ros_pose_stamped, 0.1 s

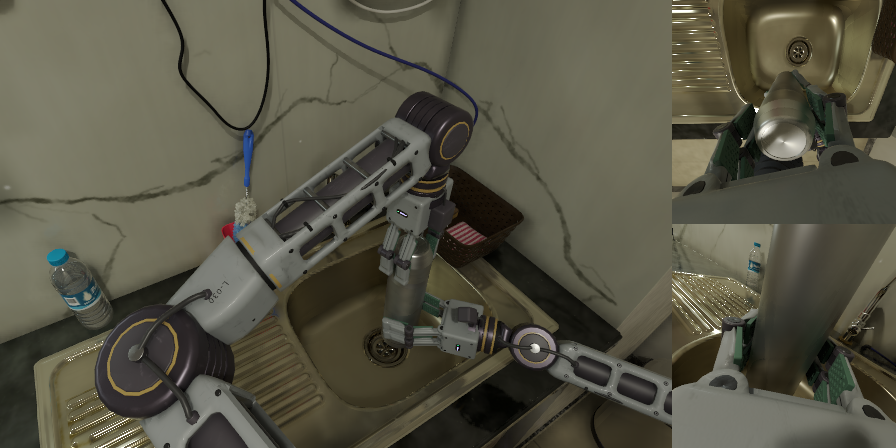R 517 349 92, 14 98 -14, 99 -14 1, 64. L 518 348 245, -3 -1 -100, 87 -49 -2, 65. Camera 56 362 737, 71 17 -69, 24 -97 1
right_pose: {position: {x: 0.5170, y: 0.3486, z: 0.0922}, orientation: {x: -0.569, y: -0.496, z: -0.498, w: 0.427}}
right_gripper: {position: 0.0644}
left_pose: {position: {x: 0.5180, y: 0.3478, z: 0.2452}, orientation: {x: -0.863, y: -0.506, z: 0.014, w: 0.002}}
left_gripper: {position: 0.0649}

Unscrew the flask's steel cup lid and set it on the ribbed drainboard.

right_pose: {position: {x: 0.5161, y: 0.3498, z: 0.0926}, orientation: {x: -0.571, y: -0.501, z: -0.494, w: 0.423}}
right_gripper: {position: 0.0516}
left_pose: {position: {x: 0.5186, y: 0.3470, z: 0.2445}, orientation: {x: -0.759, y: -0.651, z: 0.005, w: 0.002}}
left_gripper: {position: 0.0516}
